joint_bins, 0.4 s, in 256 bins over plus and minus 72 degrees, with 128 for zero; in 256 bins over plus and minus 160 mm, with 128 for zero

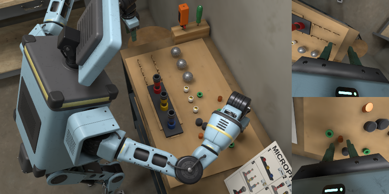R joints 94 49 -55 81 72 -105 4, 571 -388 69, 0 -1 -100, -37 93 -1, 39. L joints 149 46 -105 118 -66 88 -113, 421 198 209, 0 0 -100, 1 100 0, 50. Torso joints 405. Base. Camera 23 -818 1291, 22 52 -83, 88 -48 -6

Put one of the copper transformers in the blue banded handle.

128 129 126 130 129 129 125 89 128 128 128 128 128 128 128 116 128 128 128 128
